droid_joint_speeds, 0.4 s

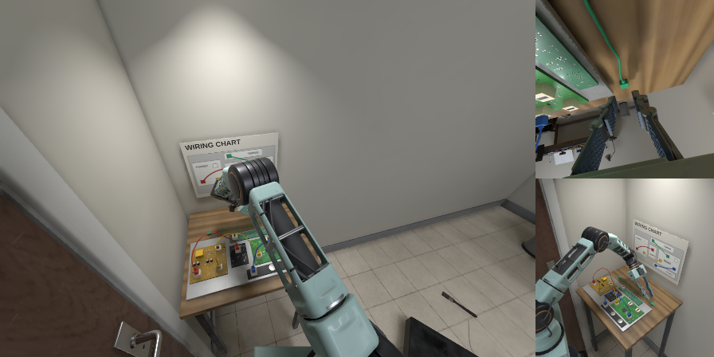R joints -30 62 4 72 -50 72 -44, 598 124 64, 19 -70 -69, 97 25 0, 30. Torso joints 387. Base. Camera 7 135 718, 80 0 -60, 0 -100 0

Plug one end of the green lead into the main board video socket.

[-0.13, 0.25, -0.12, -0.24, -0.08, 0.21, 0.06, 0.78, 0.000, 0.000, 0.000, 0.000]
